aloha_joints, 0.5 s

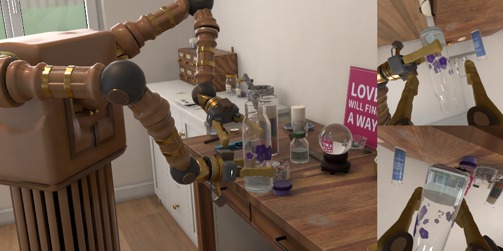R joints 94 -11 33 85 -30 55 -24, 526 162 129, 64 75 -18, -76 65 0, 71. L joints 128 40 7 131 -45 46 -29, 471 204 195, 75 -51 -42, 57 82 1, 100. Torso joints 430. Camera 950 -1051 591, -44 86 -26, 90 43 -8
[2.237, 0.700, 0.120, 2.278, -0.793, 0.800, -0.505, 1.00, 1.647, -0.192, 0.572, 1.485, -0.518, 0.955, -0.419, 0.71, 0.430]

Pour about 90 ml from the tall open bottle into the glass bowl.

[2.153, 0.536, 0.274, 2.128, -0.653, 0.764, -0.450, 1.00, 1.648, -0.191, 0.573, 1.487, -0.519, 0.956, -0.419, 0.61, 0.430]
